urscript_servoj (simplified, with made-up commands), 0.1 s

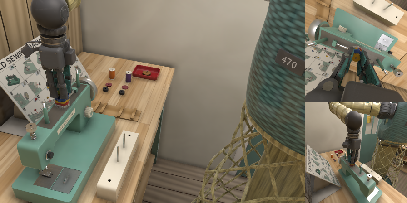R joints 111 79 50 125 82 71 78, 542 -428 245, 0 0 -100, 54 84 0, 21. Torso joints 823. Base. Camera 634 264 694, -41 -70 -58, -89 45 9
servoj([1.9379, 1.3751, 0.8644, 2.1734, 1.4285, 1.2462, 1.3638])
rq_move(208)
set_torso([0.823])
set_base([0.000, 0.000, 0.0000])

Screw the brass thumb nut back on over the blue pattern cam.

servoj([1.9395, 1.3774, 0.8619, 2.1743, 1.4275, 1.2456, 1.7901])
rq_move(228)
set_base([0.000, 0.000, 0.0002])
